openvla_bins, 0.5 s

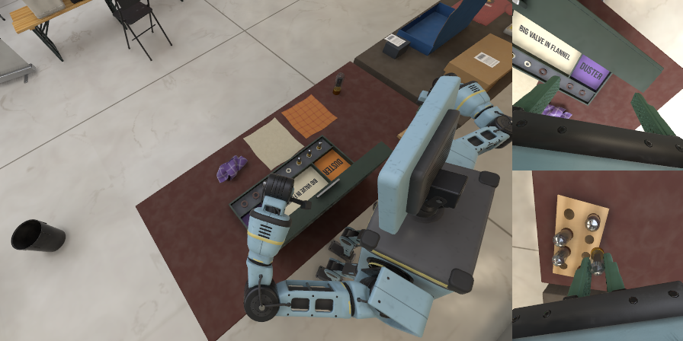R 864 -300 1270, 9 45 89, -87 -40 29, 20. L 83 141 859, 9 45 89, -54 77 -34, 110. Base. Camera 2036, -9 -45 -89

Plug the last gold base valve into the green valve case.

40 139 130 124 106 85 35 128 128 128 128 128 128 255 128 128 128
